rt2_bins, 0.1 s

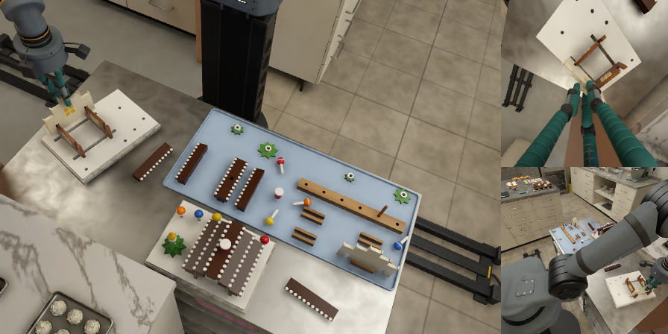R 585 -190 139, 0 0 -100, 31 95 1, 14. Base. Camera 1071 474 1008, -50 -15 -85, -40 91 8

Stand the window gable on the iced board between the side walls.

0 128 128 126 128 128 128 236 128 128 128
